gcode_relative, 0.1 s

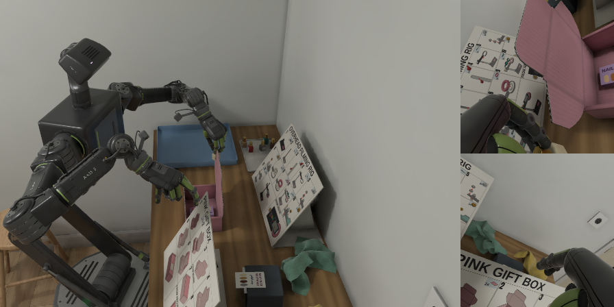R 453 -298 332, 21 0 -98, 98 0 21, 96, tips 15 -12 123, 23 106 124, 6 106 125, -10 40 66, -21 39 60. L 444 209 180, 11 15 -98, -81 59 0, 7, tips 16 -33 124, 24 -53 125, 6 -56 126, -10 -43 56, -22 -41 51. Base. Camera 784 -1213 1142, -16 81 -56, 98 21 3

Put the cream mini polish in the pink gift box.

T2 G91 G1 X-11.2 Y-17.9 Z-2.1 A0.1 B0.2 C-4.2 S0.0
